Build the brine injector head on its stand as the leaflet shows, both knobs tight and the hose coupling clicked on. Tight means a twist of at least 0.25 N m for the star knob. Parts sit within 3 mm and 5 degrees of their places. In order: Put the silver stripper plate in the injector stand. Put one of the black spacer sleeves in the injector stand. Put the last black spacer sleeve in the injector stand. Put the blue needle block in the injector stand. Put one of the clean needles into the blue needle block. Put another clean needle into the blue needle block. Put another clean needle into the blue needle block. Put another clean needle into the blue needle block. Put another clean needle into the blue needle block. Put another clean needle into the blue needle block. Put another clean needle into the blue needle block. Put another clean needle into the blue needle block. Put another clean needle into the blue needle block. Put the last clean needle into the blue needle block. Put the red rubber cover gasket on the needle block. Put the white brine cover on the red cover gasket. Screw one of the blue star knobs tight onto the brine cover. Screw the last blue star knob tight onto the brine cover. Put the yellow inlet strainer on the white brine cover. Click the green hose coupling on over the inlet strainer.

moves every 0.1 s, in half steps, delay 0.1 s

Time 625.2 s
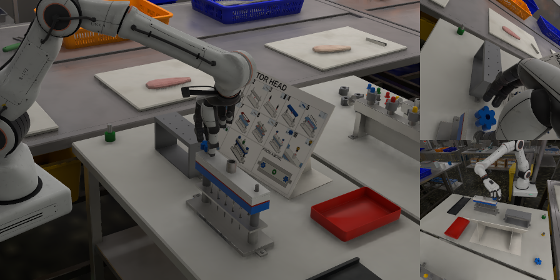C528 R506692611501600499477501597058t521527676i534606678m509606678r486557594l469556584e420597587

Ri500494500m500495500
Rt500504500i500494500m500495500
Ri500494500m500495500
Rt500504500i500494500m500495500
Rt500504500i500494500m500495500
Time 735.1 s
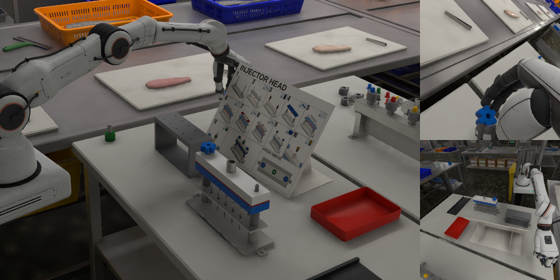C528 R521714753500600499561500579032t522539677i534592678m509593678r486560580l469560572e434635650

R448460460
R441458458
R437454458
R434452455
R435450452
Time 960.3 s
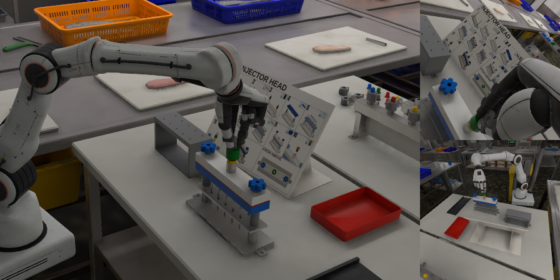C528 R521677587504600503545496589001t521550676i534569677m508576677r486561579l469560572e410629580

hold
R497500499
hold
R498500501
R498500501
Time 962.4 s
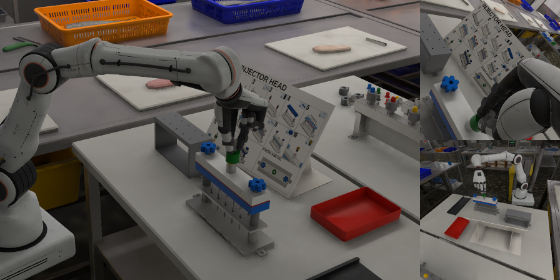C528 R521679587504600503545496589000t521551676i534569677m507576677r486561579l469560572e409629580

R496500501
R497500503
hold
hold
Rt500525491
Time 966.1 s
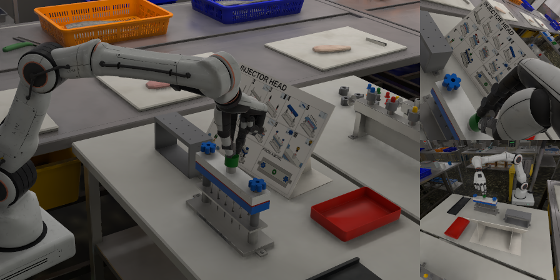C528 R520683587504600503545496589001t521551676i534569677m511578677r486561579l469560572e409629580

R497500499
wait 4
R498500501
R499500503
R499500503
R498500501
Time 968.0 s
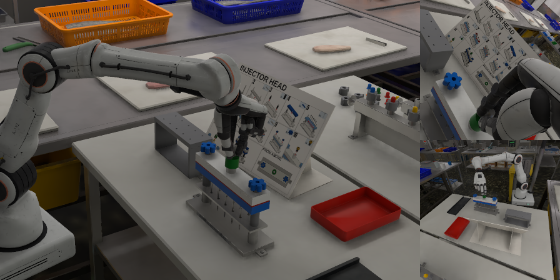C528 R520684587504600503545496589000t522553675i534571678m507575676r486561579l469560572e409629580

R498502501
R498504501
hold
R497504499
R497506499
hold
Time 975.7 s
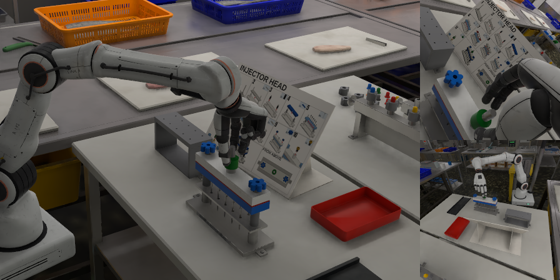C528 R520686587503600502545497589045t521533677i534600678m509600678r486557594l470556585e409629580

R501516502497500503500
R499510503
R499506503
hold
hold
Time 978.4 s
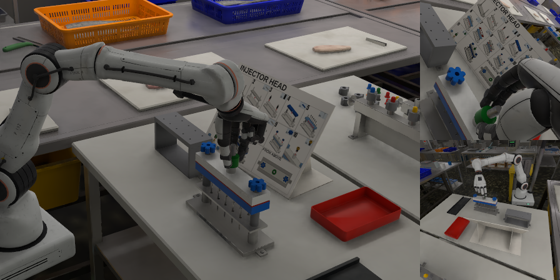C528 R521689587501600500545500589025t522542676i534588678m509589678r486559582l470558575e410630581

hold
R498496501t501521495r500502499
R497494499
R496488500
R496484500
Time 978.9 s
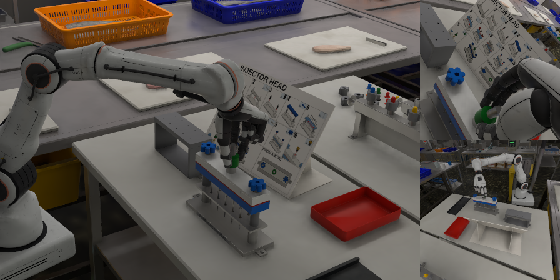C528 R521688587501600500545500589025t521542677i534588678m509589678r486560580l469559573e410630581

R498478501
R498470501
R498464501
R497460499
R497460499
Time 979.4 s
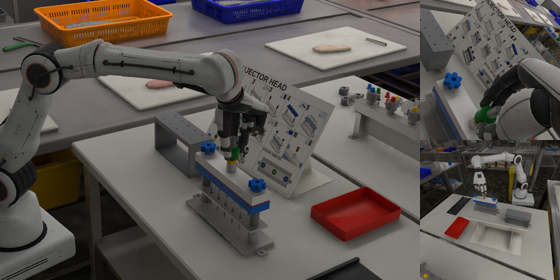C528 R520682587501600500545499589025t521542677i534588678m509589678r486561580l469559573e410630580

R498464501
R498470501
R498478501
R499486503
hold
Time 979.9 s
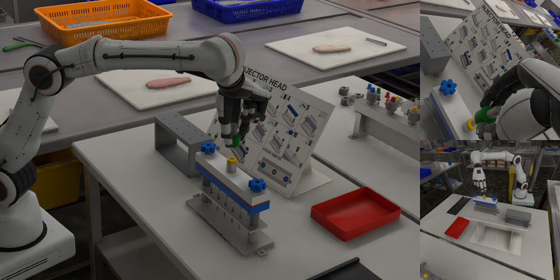C528 R520673587501600500545500589025t521542677i534588678m509589678r486561580l469559573e412631580

R498498501
hold
hold
R497500499
R497504499
R497512499
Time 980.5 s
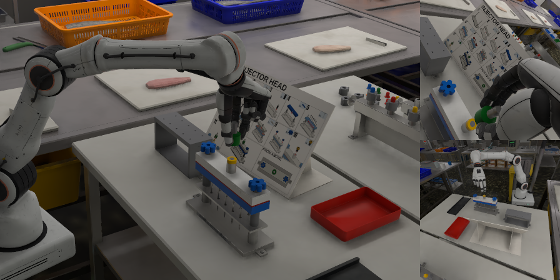C528 R521673587501600500545500589025t521542677i534588678m509589678r486561580l469559573e412631580

R496518500
R496522500
R498524501
R498526501
R498524501
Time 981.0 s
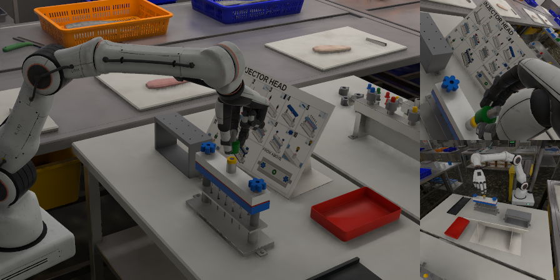C528 R520679586501600500545500589025t521542677i534588678m509589678r486561580l469559573e411630580

R498518501
R498512501
hold
hold
hold
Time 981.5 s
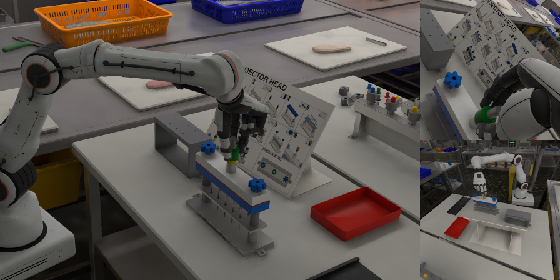C528 R520683587501600500545500589025t521542677i534588678m509589678r486561580l469559573e410630580

R498500501
R498504501
R498510501t502521494i498492498m499488495l500500499
R498514501
R498516501
R496516501
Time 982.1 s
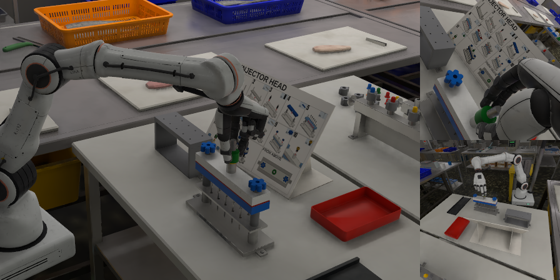C528 R520685587501600500545500589026t522542677i534588678m509589678r486561580l469559572e410630580

R498516501
R498514501t501522493i499491497m500487495
R498514501t501523493
R498514501i498490497
R498514501t502525492i498490497m499486494
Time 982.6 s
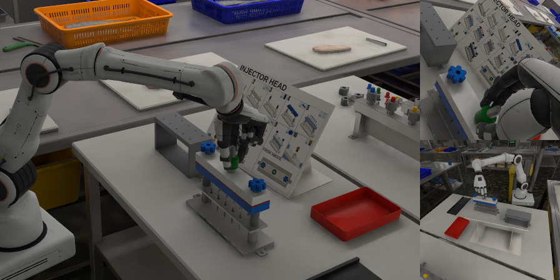C528 R520690587501600500545500589025t522542677i534588678m509589678r486561580l469559572e410630580

R498516501t502528491i498489496m499485493
Rt502529490i498488496m499484493
hold
Rt502529491
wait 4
R498512501
R498508501
R498504501
R498502501
R498500501
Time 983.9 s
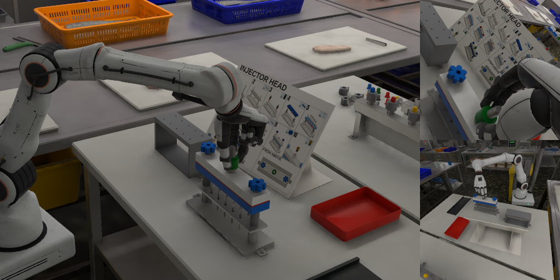C528 R520690587501600500545500589025t521542677i533587677m509589677r486561580l469559572e410629581

R498498501
R498496501
hold
hold
R498496501
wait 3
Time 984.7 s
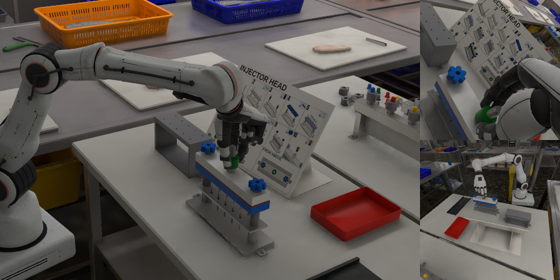C528 R520689587501600500545500589025t521542677i533587677m509589677r486561580l469559572e410630581

hold
R497496499
hold
R498494501
hold
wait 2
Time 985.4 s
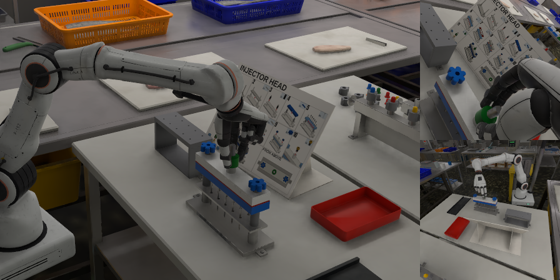C528 R520689587501600500545500589025t521542677i533587677m509589677r486561580l469559572e410630581

R498502501
R498506501
R498508501
R498506501
R498506501
R498508501
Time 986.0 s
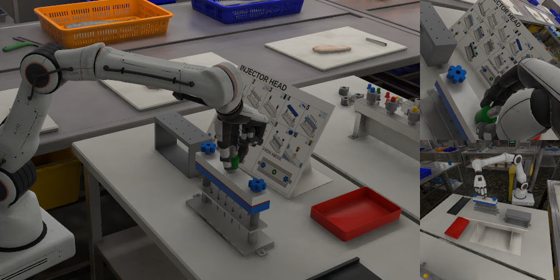C528 R520690587501600500545500589025t521542677i533587677m509589677r486561580l469559572e410629581

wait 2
R498508501501506502500t501529491m500485494
R498508501501512502500
R498508501500520500500
R498508501498526501500
R497508499498530501500
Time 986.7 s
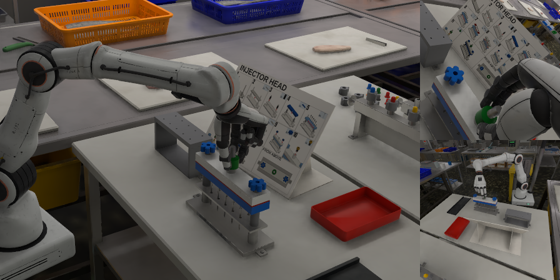C528 R520690587501600500553499585025t520542676i534587677m509589678r486561580l469559572e407628581

R497508499500530500500
R496508500500530500500
R496508501500530500500
R498508501499532498500
R497508499499532498500
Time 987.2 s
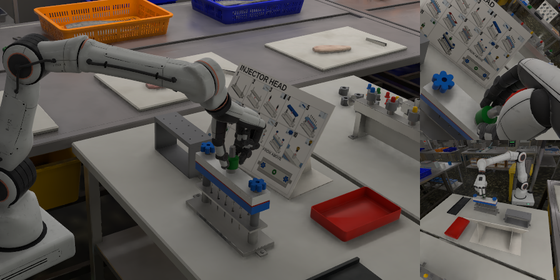C528 R520690587500600500574500567025t520542676i534587677m509589678r486561580l469559572e399625584

R497508499500530500500
R498508501498530501500
R498508501498530501500t504529491i498489497
R496508501500528500500
R497506499500522500500
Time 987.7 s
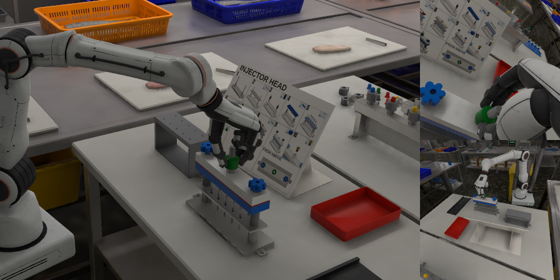C528 R520690587500600500591500542025t520542676i534587677m510590678r486561580l469559572e391623587

R497506499498516501500
hold
R497506499500504500500t507529491m498483493
R497506499500502500500
hold
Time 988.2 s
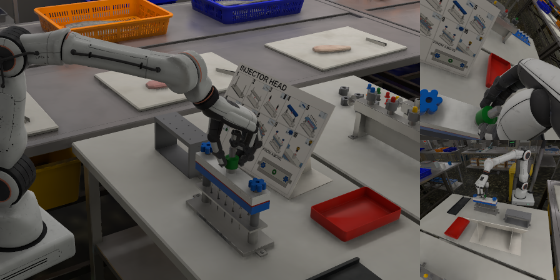C528 R520690588501600500595499531025t518543676i534587677m509590678r486561580l469559572e388623588

hold
R499508498501506502500
R497508499501512502500
R497508499498520501500
R497508499498528501500
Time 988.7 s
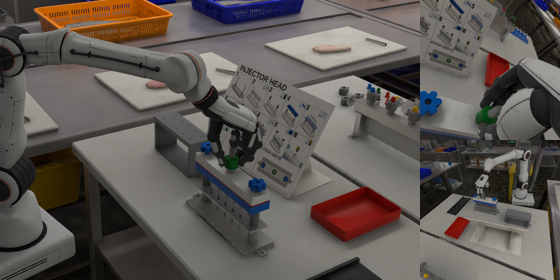C528 R520690588501600500596500528025t519543676i534587678m508590678r486561580l469559572e387623588

R497508499500534500500t508529491
R497508497501536502500
R497508497499536503500
R497508499498534501500t512528491m500483493
R498508501498534501500
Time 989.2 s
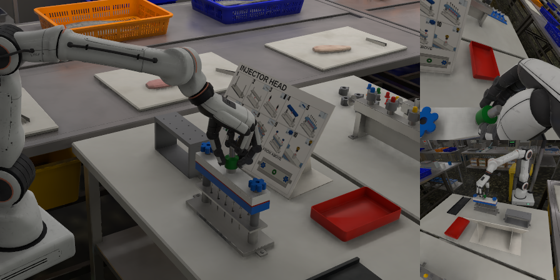C528 R519690588500600500600500499024t520543676i534587678m508589678r486561580l469559572e383622589

R498508501499534503500t506528491i497487496
R499508503499534503500
R498508501498534501500
R498508501498534501500
R500508500499534503500
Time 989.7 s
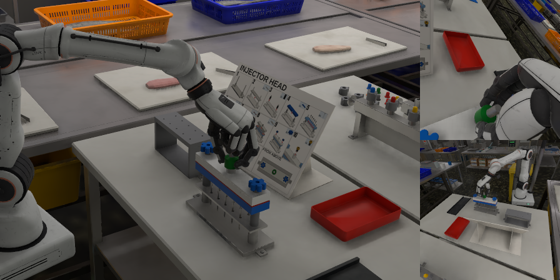C528 R519690588500600500594500467024t523543676i534588678m508588677r486561580l469559572e383622590

R500508500499528503500t502528491m500485494
R500508500498520501500
R500508500498512501500
hold
hold
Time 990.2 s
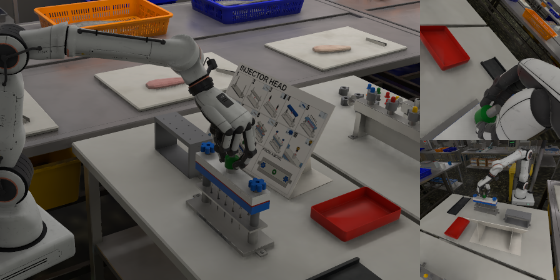C528 R520690588501600500585499447024t523543676i534588678m508588678r486561580l469559572e386622591

R497508499501506502500
R497508499501512502500
R498508501499522503500
R498506501499530503500
R500506500501534502500
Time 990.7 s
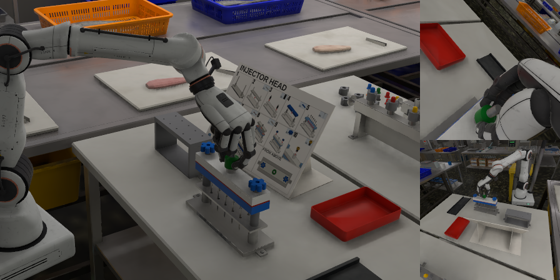C528 R519690588500600500580500439024t523543676i534588678m508588678r486561580l469559572e387623591

R500508500500536500500
R498508501499534503500
R498508501499534503500
R500508500499534503500t501528491
R500508500499536503500
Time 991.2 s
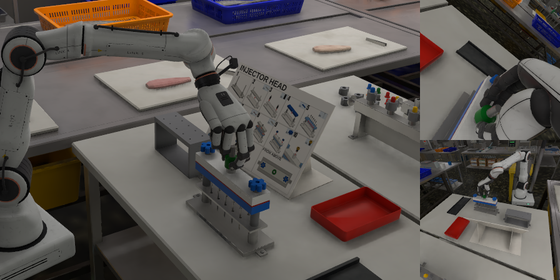C528 R520690589501600500556500417024t523543676i534588678m508588678r486561580l469559572e395624593

R500508500501534502500
R498508501501534502500
R498508501499526503500
R498508501500516504500
R497508499501510504500t507527492
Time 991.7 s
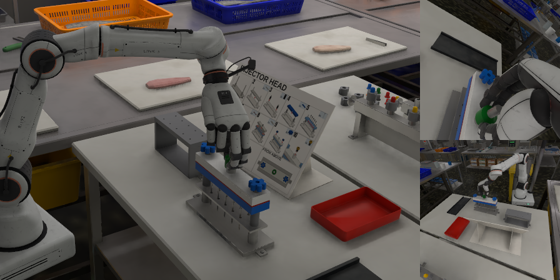C528 R520690589501600499530499405024t518543676i534587678m508589678r486561580l469559572e404627596

R496506500501504502500
R496508500
hold
R496508500501502502500
R496506500501508502500
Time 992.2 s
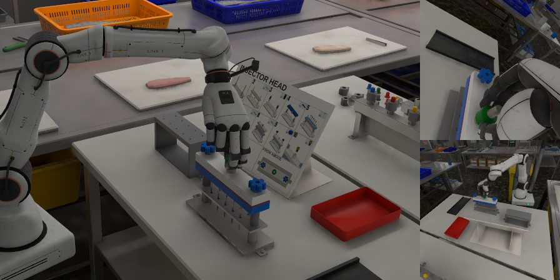C528 R520690589500600499526499404024t519543676i534587678m508589678r486561580l469559572e406628597

R496506500501514502500
R496506500501522502500t508528491
R496506501501532502500
R498506501501536502500
R498506501501536502500
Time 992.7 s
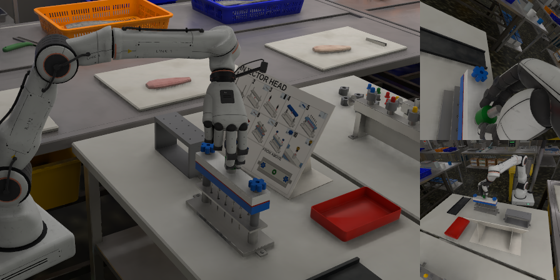C528 R521690589500600500508500400024t518543676i534587678m508589678r486561580l469559572e411630598

R496506500501536502500
R497506499501536502500i497486495
R500506500501534502500
R500506500501534502500
R498506501501534502500
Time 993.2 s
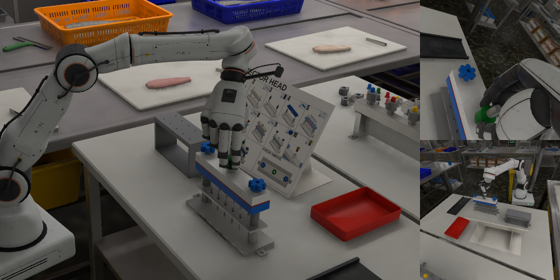C528 R521690589500600500475500403024t522543677i535588678m508588678r486561580l469559572e422636600

R498508501501534502500
R497508499501526502500
R497508499501518502500
hold
hold
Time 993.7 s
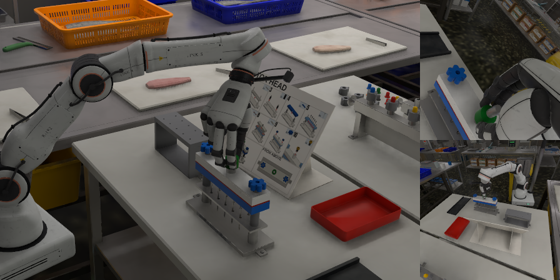C528 R521690589500600500453500412024t522543677i535588678m508588677r486561580l469559572e431643601

hold
R497510499
R497512499
R497516499
R497518499t503528491m500487495
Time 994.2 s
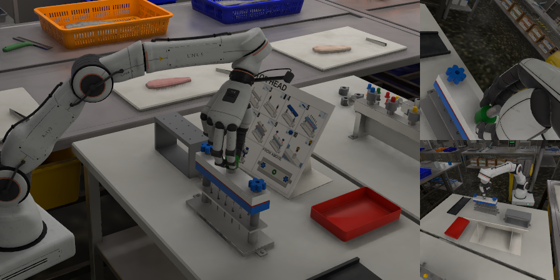C528 R521690589500600500453500412024t523542677i535587677m508587677r486561580l469559572e431643601

Rt502529490i497488496
hold
hold
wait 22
R498514501
R498510501
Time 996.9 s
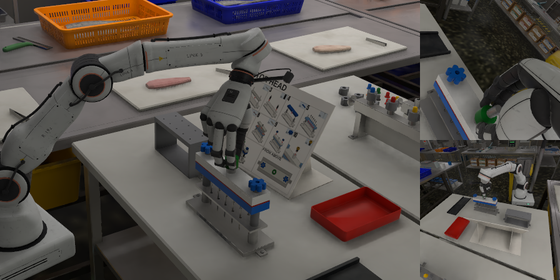C528 R521690589501600500453500412024t522542676i534587677m508587677r486561580l469559572e431643601

R498504501
R498500501
R497498499
R497494499
R497492499
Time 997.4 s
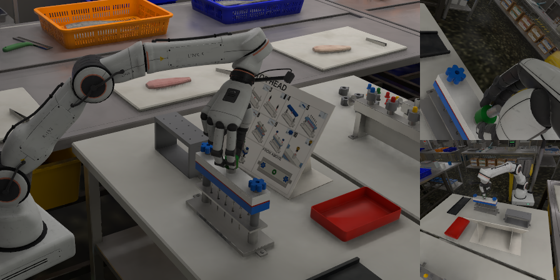C528 R521690589500600500453500412024t522543676i534588677m508588678r486561580l469559572e432643601

hold
R497496499
R498494501
hold
hold
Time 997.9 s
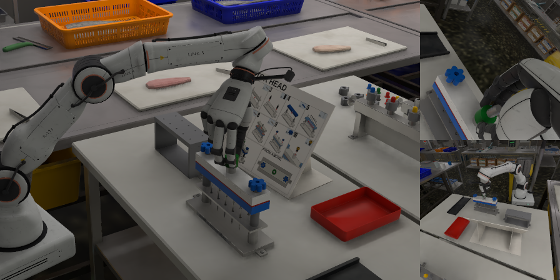C528 R521689589499600500453500412024t522543676i534588678m508588678r486561580l469559572e432644601

hold
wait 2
R497496499
hold
R497496499
hold
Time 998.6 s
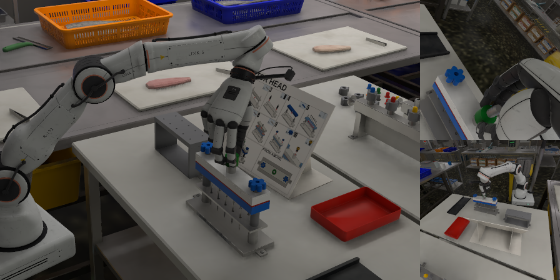C528 R521689589499600500453500412024t522543676i534588678m508588678r486561580l469559572e432644601

hold
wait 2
R496496500
hold
hold
R497496499
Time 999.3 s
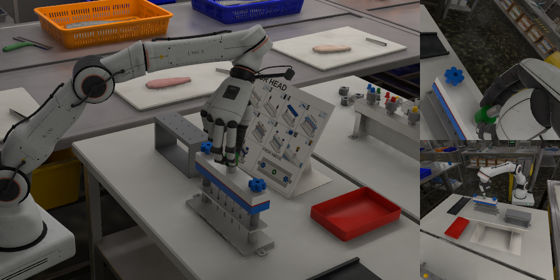C528 R521688589499600500453500412024t522543676i534588678m508588678r486561580l469559572e432644601

hold
hold
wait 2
R496496501
hold
R497494499
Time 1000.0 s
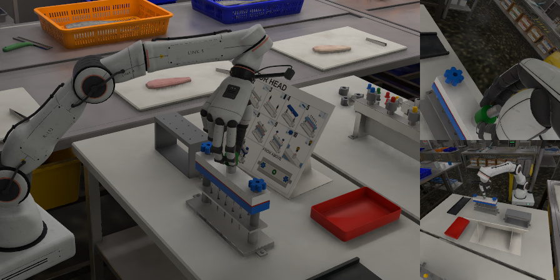C528 R521688589499600500453500412024t522543676i534588678m508588678r486561580l469559572e432644601

Rt503528491i497487496m500486494
hold
hold
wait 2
R496496500
hold
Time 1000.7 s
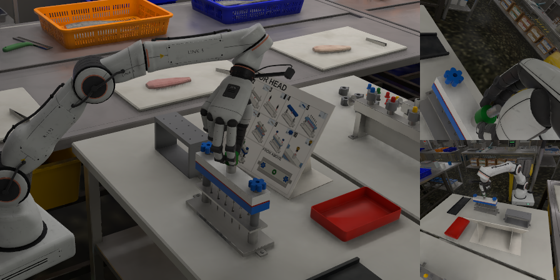C528 R521687589499600500453500412024t522543676i535588678m508588678r486561580l469559572e432644601

hold
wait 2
R497496499
hold
R497496499
R497496499
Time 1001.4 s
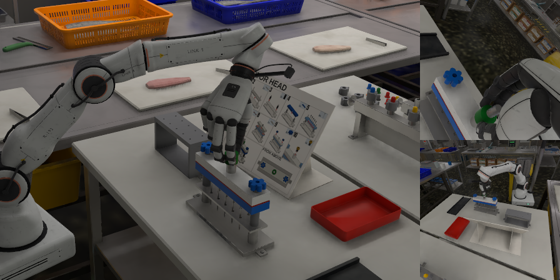C528 R521687589499600500453500412024t522543676i535588678m508588678r486561580l469559572e432644601

hold
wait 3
R498500501
R498504501
R498506501
R498508501
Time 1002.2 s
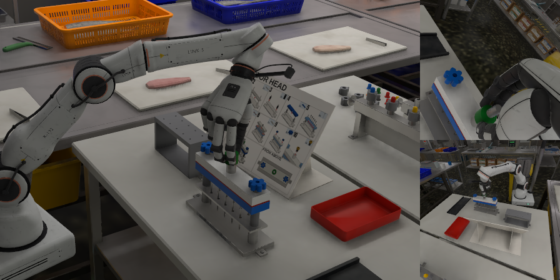C528 R521687589499600500453500412024t522543676i535588678m508588678r486561580l469559572e432644601

R497508499
R496506500
R497502499
hold
R497498499
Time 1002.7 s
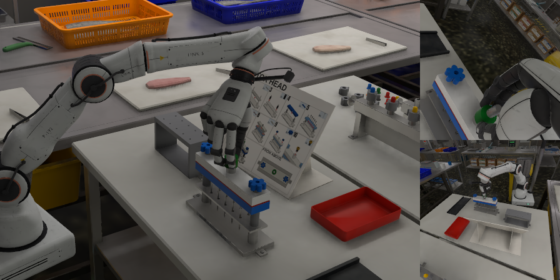C528 R521690589499600500453500412024t522543676i535588678m508588678r486561580l469559572e432643601

Rm500485493
hold
R497496499500496500500
R497496499500488500500
R496496500500480500500t502521494i497490497m500488495r499501499
R497496499500472500500
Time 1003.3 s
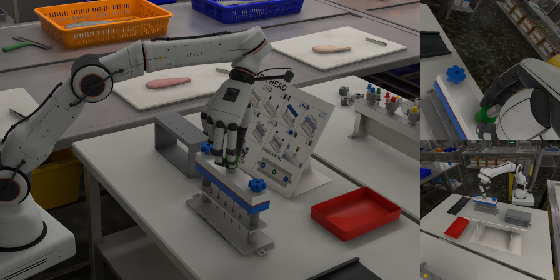C528 R521690589499600500457500410024t522543676i534588678m508588677r486561580l469559572e430642601

R497498499500470500500t502524493i497489496m500487494
R496498500501470497500t502527492i498487496m501486494
R496496501501468497500t502528491
R496496501499468498500
R498498501499470498500m500485493
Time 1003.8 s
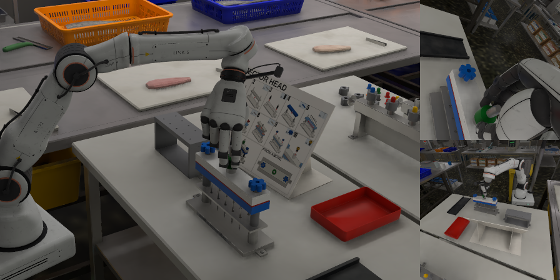C528 R520690589499600501484500401024t523543676i535588678m508588677r485561579l469559572e421635600

R497498499499470498500
R497496499499470498500
R496496501501468497500
R496496501501468497500
R496496500499470498500
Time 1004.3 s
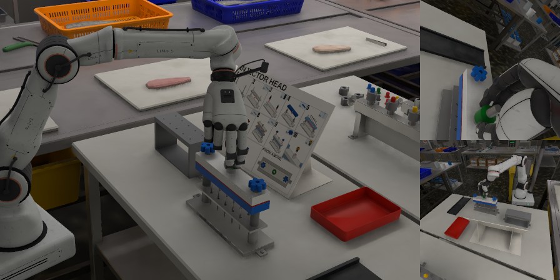C528 R520690589499600500514500401024t523543676i535588678m509588677r485561579l469559572e410630598

R497496499499470498500
R497496499500470500500
R498496501500468500500
R498496501501470497500
R498496501501476497500
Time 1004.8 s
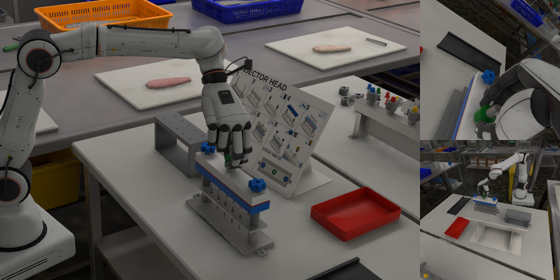C528 R520690589498600499542500409024t525543676i535588678m509588677r485561579l469559572e401626595

R498498501499484498500
R498498501499492498500
Rt497528491i497486495
R501498502
hold
